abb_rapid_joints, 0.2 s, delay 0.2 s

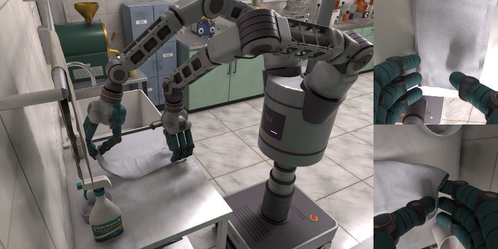R joints -19 69 -32 63 13 32 -3, 990 -133 1020, 37 0 -93, 93 0 37, 0, tips 0 -15 230, 37 12 233, 0 14 234, -37 13 234. L joints -1 71 29 93 -70 52 169, 641 -120 907, 0 0 -100, 9 -100 0, 53, tips 0 42 231, 37 -40 234, 0 -40 234, -37 -40 234. Torso joints 257. Camera 1034 856 1695, -36 -78 -52, -91 42 0
T_ROB_R: MoveAbsJ [-18.6,68.8,-32.1,63.0,13.3,32.4,-3.0], vmax, fine, tool0;
T_ROB_R: g_MoveTo 0.4;
T_ROB_R: Set_thumb [0.0,-14.9,230.0];
T_ROB_R: Set_index [36.8,12.0,233.5];
T_ROB_R: Set_middle [0.0,13.8,234.2];
T_ROB_R: Set_ring [-36.8,13.2,233.8];
T_ROB_L: MoveAbsJ [-1.1,71.2,29.5,93.0,-69.8,51.8,168.9], vmax, fine, tool0;
T_ROB_L: g_MoveTo 52.9;
T_ROB_L: Set_thumb [0.0,41.6,231.4];
T_ROB_L: Set_index [36.8,-40.2,234.3];
T_ROB_L: Set_middle [0.0,-39.7,234.3];
T_ROB_L: Set_ring [-36.8,-40.1,234.2];
Set_torso [256.8];

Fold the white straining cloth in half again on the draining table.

T_ROB_R: g_MoveTo 0.0;
T_ROB_R: Set_thumb [0.0,-13.5,229.7];
T_ROB_R: Set_index [36.9,12.7,233.5];
T_ROB_R: Set_middle [0.0,11.0,233.3];
T_ROB_R: Set_ring [-36.9,13.6,233.8];
T_ROB_L: MoveAbsJ [-0.9,72.2,29.8,92.5,-70.9,51.9,169.5], vmax, fine, tool0;
T_ROB_L: g_MoveTo 53.2;
T_ROB_L: Set_thumb [0.0,42.1,231.6];
T_ROB_L: Set_index [36.9,-40.3,234.2];
T_ROB_L: Set_middle [0.0,-40.0,234.4];
T_ROB_L: Set_ring [-36.9,-40.4,234.3];
